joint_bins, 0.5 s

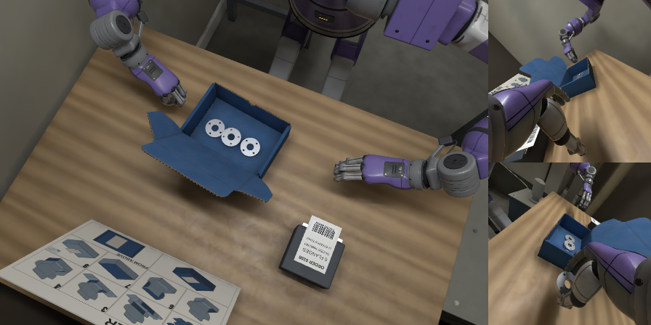R joints 4 77 24 121 109 -70 -55, 361 -298 885, 0 1 -100, 26 97 1, 47, tips 15 12 124, 24 73 125, 6 75 125, -10 42 59. L joints 54 83 -32 119 126 -53 -64, 389 217 902, 5 -26 -97, -18 95 -26, 89, tips 15 5 124, 21 -99 125, 4 -99 125, -13 -99 122. Torso joints 368. Base. Camera 715 64 1792, -27 -12 -96, -38 92 -1

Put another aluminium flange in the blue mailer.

114 228 109 160 164 231 163 83 128 128 128 128 128 128 128 128 128 128 128 128 130 130 130 130 130 127 130 237 128 128 128 128 128 128 128 128 128 128 128 128 123 128 128 128
